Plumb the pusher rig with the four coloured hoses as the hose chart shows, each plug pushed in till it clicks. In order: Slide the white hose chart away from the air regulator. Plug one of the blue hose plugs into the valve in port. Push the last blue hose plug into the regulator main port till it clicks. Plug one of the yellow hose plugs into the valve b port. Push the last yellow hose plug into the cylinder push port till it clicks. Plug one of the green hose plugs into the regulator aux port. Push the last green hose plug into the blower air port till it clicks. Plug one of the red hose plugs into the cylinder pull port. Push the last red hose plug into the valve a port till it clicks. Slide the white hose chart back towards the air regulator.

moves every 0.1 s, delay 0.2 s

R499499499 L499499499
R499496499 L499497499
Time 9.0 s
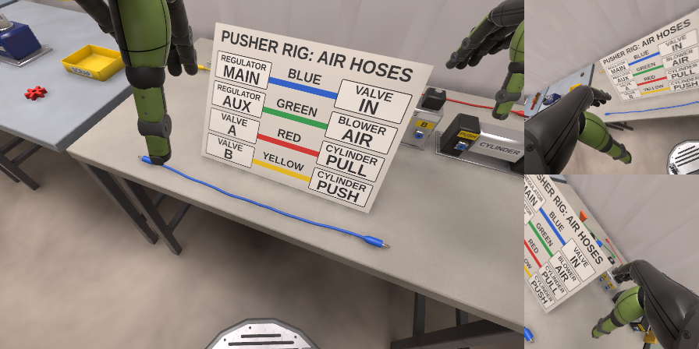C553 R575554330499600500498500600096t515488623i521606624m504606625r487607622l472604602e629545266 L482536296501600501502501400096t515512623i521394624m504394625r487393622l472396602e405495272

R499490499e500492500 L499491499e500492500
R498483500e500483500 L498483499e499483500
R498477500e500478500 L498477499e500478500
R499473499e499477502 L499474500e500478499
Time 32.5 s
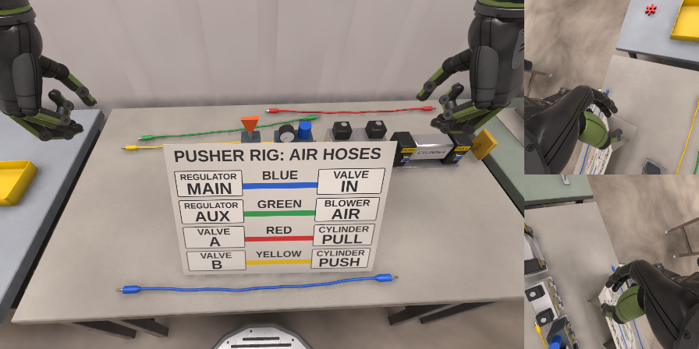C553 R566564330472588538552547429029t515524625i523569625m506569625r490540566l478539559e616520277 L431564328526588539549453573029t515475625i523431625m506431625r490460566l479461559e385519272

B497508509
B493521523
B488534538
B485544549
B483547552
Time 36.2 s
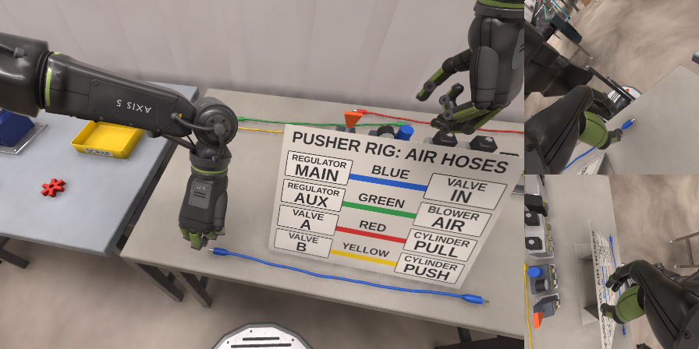C553 R566564330472588538552547429029t515524625i523569625m506569625r490540566l478539559e615520277 L474624307503599511525488596029t515475625i523431625m506431625r490460566l479461559e422539308

L500526499497496500500e508520504
L499518500498498500500e504514502
L499511499498499500500
L499504499
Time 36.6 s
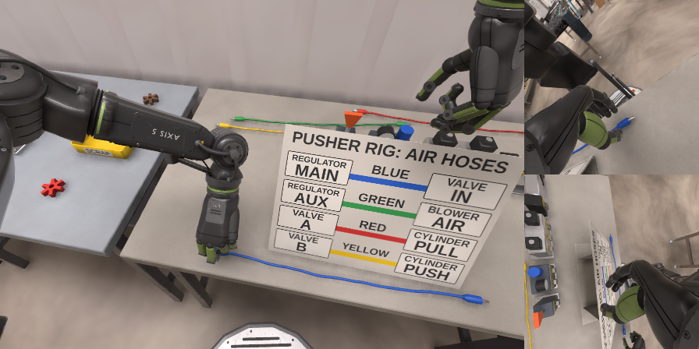C553 R566564330472588538552547429029t515524625i523569625m506569625r490540566l478539559e615520277 L476637307500600505519495598029t515475625i523431625m506431625r490460566l479461559e426548310

hold
hold
hold
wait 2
L498499500
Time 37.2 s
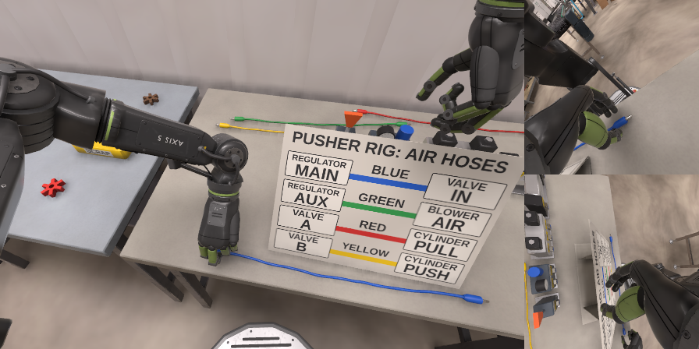C553 R566564330472588538552547429029t515524625i523569625m506569625r490540566l478539559e615520277 L476639307500600503519497598029t515475625i523431625m506431625r490460566l479461559e426550310

hold
L499499499
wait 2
L499503498
L499507497
L498510497
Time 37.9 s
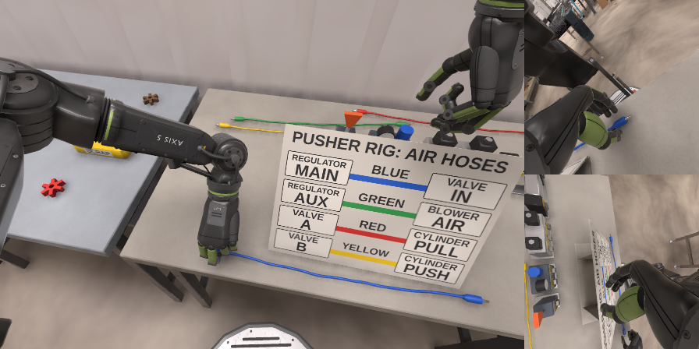C553 R566564330472588538552547429029t515524625i523569625m506569625r490540566l478539559e615520277 L476640307500600503519497598029t515475625i523431625m506431625r490460566l479461559e426550310

L498512497
L498511498
L499509498
L499506499
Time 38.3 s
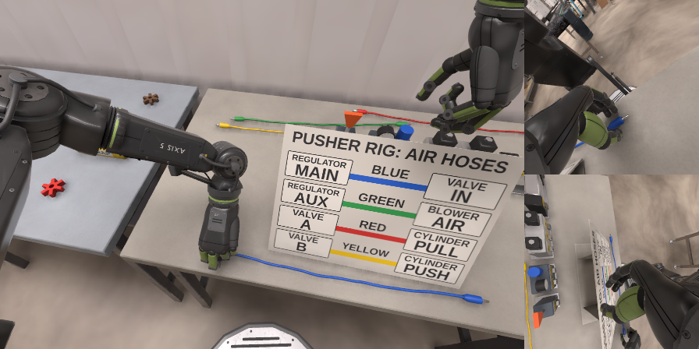C553 R566564330472588538552547429029t515524625i523569625m506569625r490540566l478539559e615520277 L475645306500600503518497598029t515475625i523431625m506431625r490460566l479461559e426553311

L499504499
hold
Lt500493499i500504500m500504500
Lt500493500
Lm500504500
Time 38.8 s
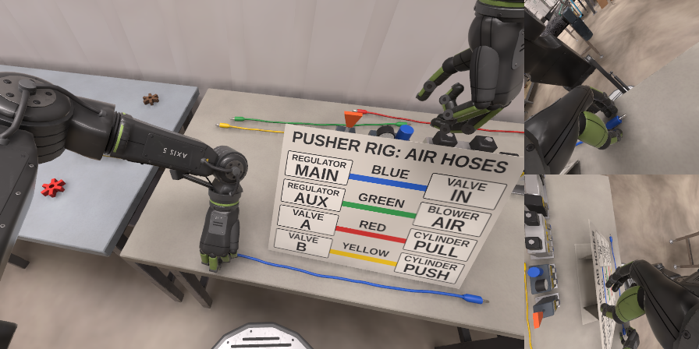C553 R566564330472588538552547429029t515524625i523569625m506569625r490540566l478539559e615520277 L475647306500600503519497598029t515475625i523432625m506431625r490460566l479461559e427555311

Lt500496500i500505500m500504500
Lt500496500m501504500
Lt500496500i500505500m501504500
Lt500496500i500505500m500504500
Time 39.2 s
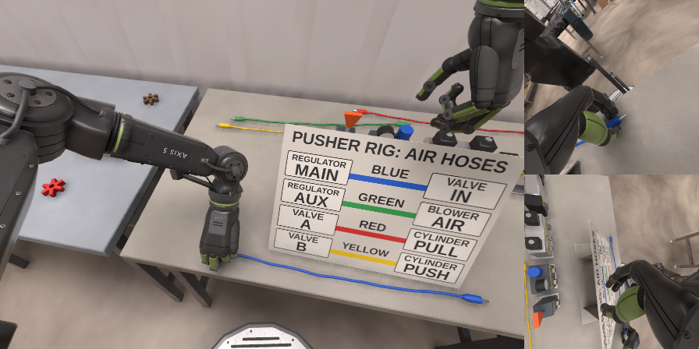C553 R566564330472588538552547429029t515524625i523569625m506569625r490540566l478539559e615520277 L475647306500600503518497598017t515468624i524435625m506437625r490460566l479461559e427555311

Lt500501500i500505500m499500500
Li500506500m500499500
Lt500495498i500503499m500502499
Lt501485496i499505498m500506498r500500498l500500498
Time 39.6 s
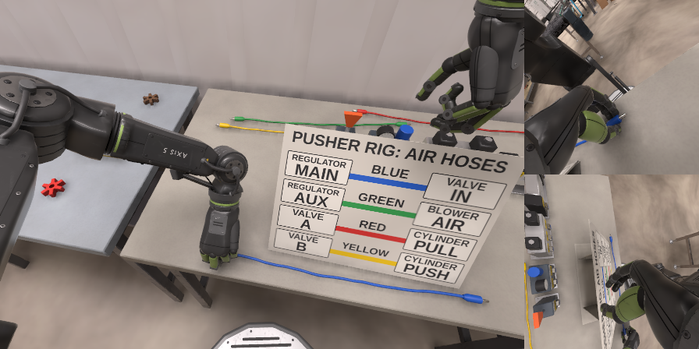C553 R566564331472588538552547429029t515524625i523569625m506569625r490540566l478539559e615520277 L475647306500600503519498598014t515468625i524439626m506438625r490460566l479461559e427555311

Lt502478492i498508496m499510496r500500497l501500497
Lt503477492i498510497m499511496
Lt502479492i498511496r500500497l501499497
Lr500500497
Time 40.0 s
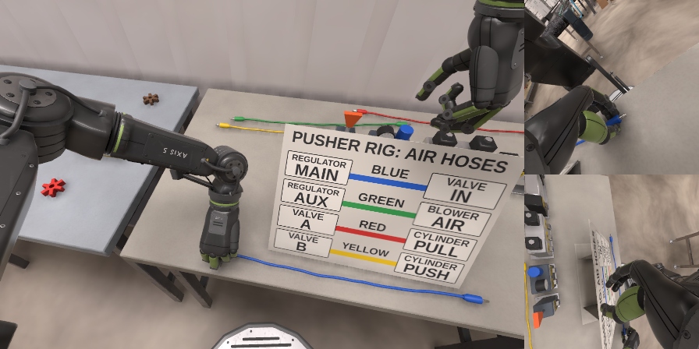C553 R566564330472588538552547429029t515524625i523569625m506569625r490540566l478539559e615520277 L475647306500600503519497598010t515464624i524439625m506439625r490460564l479461557e427555311

Lm500511495l500500498
Lr500500497l500500498
hold
L496498500r499500497l500499498
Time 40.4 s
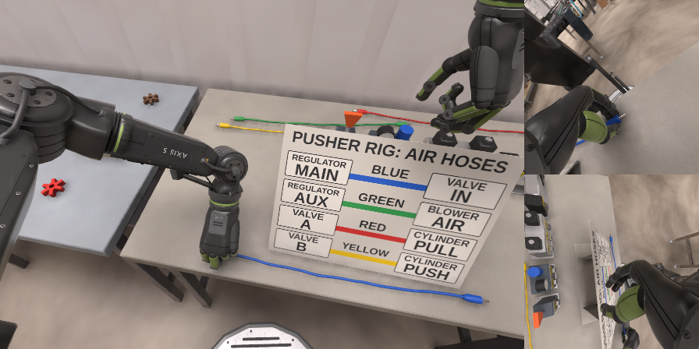C553 R566564330472588538552547429029t515524625i523569625m506569625r490540566l478539559e615520277 L475647306500600503519497598010t515464624i524439625m506439625r491460561l479460554e427555311

R498499499 L493493501
R495500498500501500500 L487488502501501500500
R492502496499502499500 L481485503r500499498l500499498
R486506495499503498500 L472483504
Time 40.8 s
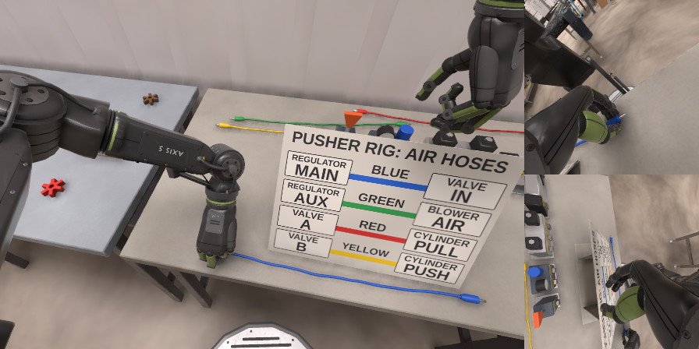C553 R566565330472588538551547428029t515524625i523569625m506569625r490540566l478539559e615520277 L473644306500600503519497598010t515464624i524439625m506439625r490460558l479459552e424552310

R480509494498504498500 L464482505501500501500
R473513493497505498500 L457484507501501501500r500498499e465493485
R467517492496507498500 L452486509501501501500e464495482
R462519490495508498500 L449490510501501501500e463500479
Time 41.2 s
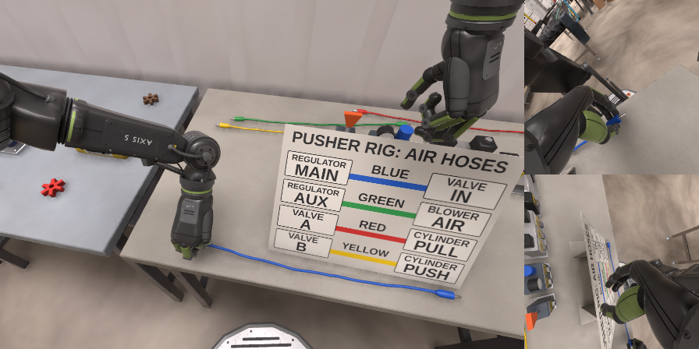C553 R558569328477590537548543424029t515524625i523569625m506569625r490540566l478539559e610519282 L458637309500600505520495598010t515464624i524439625m506439625r490459556l478459551e411547305

R460521489495509498500 L447492510502501502500e464504477
R459520490495509498500 L446493509502501502500
R459522489495509498500 L446494509502501502500
R460522489495509498500 L447493510502501502500e475502477
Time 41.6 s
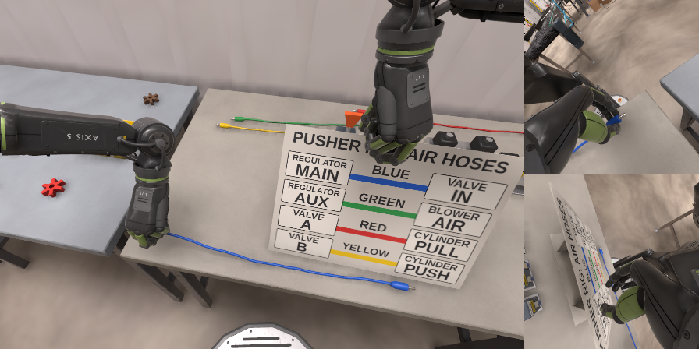C553 R541579324485594532539535415029t515524625i523569625m506569625r490540566l478539559e599517292 L435634314498600507522493597010t515464624i524439625m506439625r490457556l478458551e396547295

R460522490495509498500e464503522 L448493510502501502500e478505478
R460521490495509499500e463505521 L448493510501501503500
R460521490495509499500e464508520 L448493510502502503500
R461522490494509499500e464513518 L448494510
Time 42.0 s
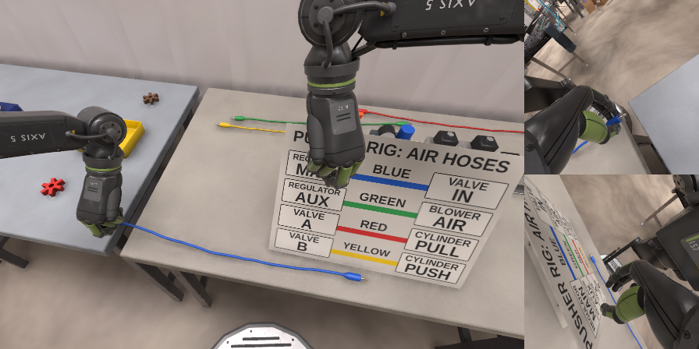C553 R523589320493596526527527408029t515524625i523569625m506569625r490540566l478539559e583518302 L411631319496599509523492597010t515464624i524439625m506439625r490457556l478458551e386547285

R461522490494509500500e463515516 L448493510502501502500
R461522490494509500500 L448493509502501502500
R461522490495509500500 L448492509502502502500
R461522489495509500500 L448493509502502502500
